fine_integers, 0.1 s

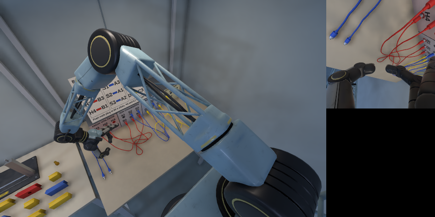R 671 194 147, -12 -46 -88, 68 -68 27, 24, tips 0 -25 158, 30 125 157, 0 22 160, -30 124 157. Camera 142 217 952, 51 -42 -75, -64 -77 0
67053,19361,14696,25294,9604,-4047,2443,0,-2529,15811,3034,12489,15686,0,2245,16035,-3034,12443,15690

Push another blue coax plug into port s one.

65837,23658,14344,27857,5662,-5018,2467,0,-2524,15816,3034,12485,15692,0,2220,16030,-3034,12444,15687
